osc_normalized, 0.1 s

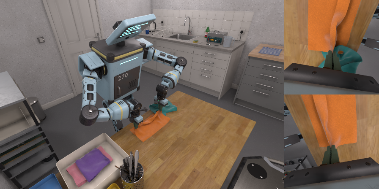R 308 -146 821, -5 0 -100, 100 -5 -5, 2. L 320 130 826, -5 0 -100, -100 5 5, 2. Base. Camera 957 -693 1651, -60 59 -54, 72 70 -4

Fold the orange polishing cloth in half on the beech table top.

[-0.018, 0.002, -0.044, 0.000, 0.000, 0.000, 0.97, -0.011, 0.002, -0.036, 0.000, 0.000, 0.000, 1.00, 0.000, 0.000, 0.000]
